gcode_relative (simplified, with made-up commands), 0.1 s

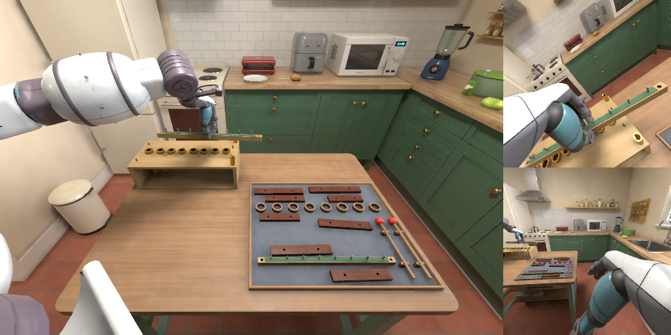R 401 -551 1152, -7 55 -83, 92 35 15, 119, tips 21 -13 152, 30 130 154, 6 130 155. L 604 590 1024, 0 0 -100, -80 -60 0, 11, tips 21 -42 152, 34 -73 155, 9 -74 154. Base. Head 40 38. Camera 212 56 1370, 60 51 -61, 65 -76 0

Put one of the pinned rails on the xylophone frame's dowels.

T2 G91 G1 X-1.5 Y24.4 Z0.2 A0.0 B0.0 C0.0 S0.0
